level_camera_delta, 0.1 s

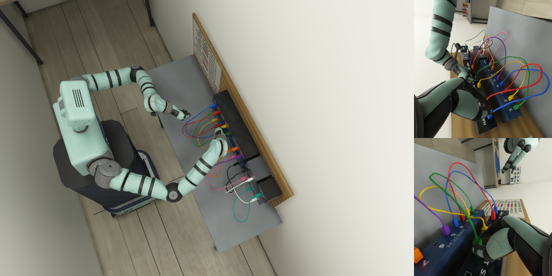R 125 1484 575, 55 80 24, -42 2 91, 2, tips 15 29 104, 14 50 105, 6 38 52. L -74 1450 678, 49 70 51, -72 0 70, 0, tips 13 -32 104, 13 -47 106, 5 -36 62. Base. Camera 2576, 2 94 35, 100 -2 0

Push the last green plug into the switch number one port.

R508500505501499499498t502529484i505471483m500500500 L500500500500500500500t500500500i500500500m500500500 B500500500
